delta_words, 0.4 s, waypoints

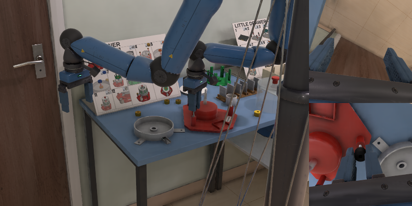R 150 653 1393, 0 100 0, -60 0 -80, 21. L -269 572 1251, 0 100 0, -65 0 -76, 94. Base. Camera 749, 0 42 91, 100 1 0

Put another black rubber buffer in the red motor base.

R down 27 tipaway 0 close 21 L right 0 B500500500
